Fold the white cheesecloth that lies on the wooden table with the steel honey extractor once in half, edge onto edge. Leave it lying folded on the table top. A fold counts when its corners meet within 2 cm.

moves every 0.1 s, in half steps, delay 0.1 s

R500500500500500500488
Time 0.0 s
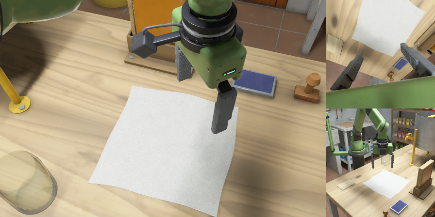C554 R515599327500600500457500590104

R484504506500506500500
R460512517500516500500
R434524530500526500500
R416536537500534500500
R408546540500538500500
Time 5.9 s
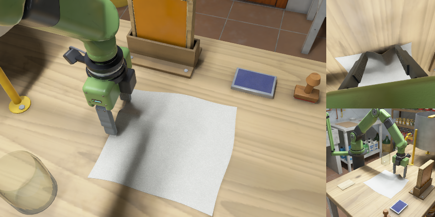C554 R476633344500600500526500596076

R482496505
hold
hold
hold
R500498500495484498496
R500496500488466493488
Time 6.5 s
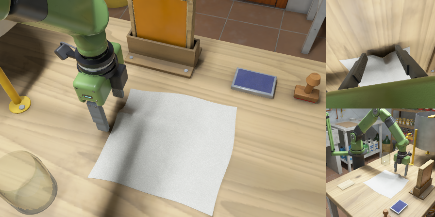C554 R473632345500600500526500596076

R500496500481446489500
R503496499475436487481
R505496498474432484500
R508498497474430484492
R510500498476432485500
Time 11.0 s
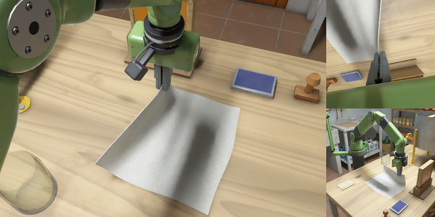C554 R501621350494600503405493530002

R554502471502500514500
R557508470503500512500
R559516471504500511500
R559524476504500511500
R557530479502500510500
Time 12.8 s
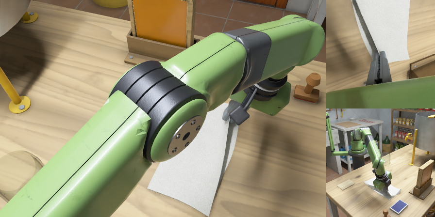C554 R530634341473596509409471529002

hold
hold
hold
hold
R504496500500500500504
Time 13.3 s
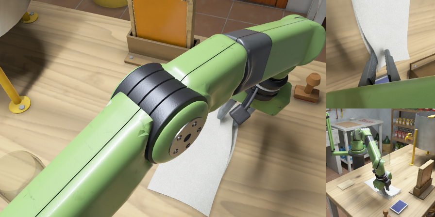C554 R530634341472596509409471529022

R511492496
R518480493500500496514
R523466493498500490500
R518446493496500485540
R509430489494500480540
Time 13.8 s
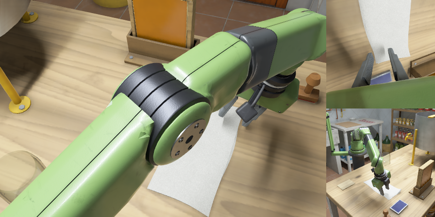C554 R534630340475596508408474529040

R499416487493500477540
R492410483491500476540
R490420483493500477530
R493440486494500480500
R497468492495500487500
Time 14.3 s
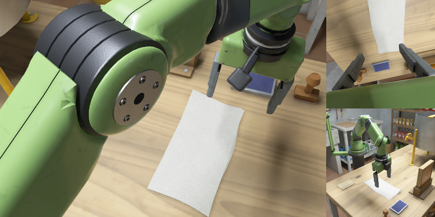C554 R534610336494600502405494530102

hold
R500498500
hold
hold
hold
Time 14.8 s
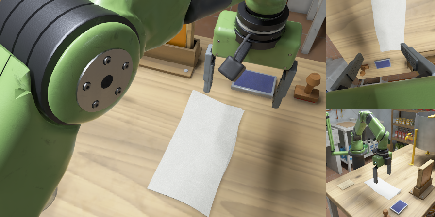C554 R533605335500600500405500530104

hold
hold
hold
hold
hold
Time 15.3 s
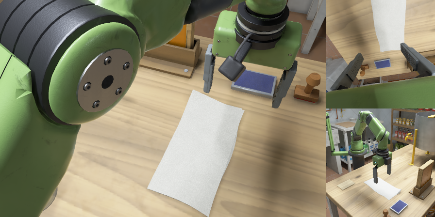C554 R533605335500600500405500530104

done
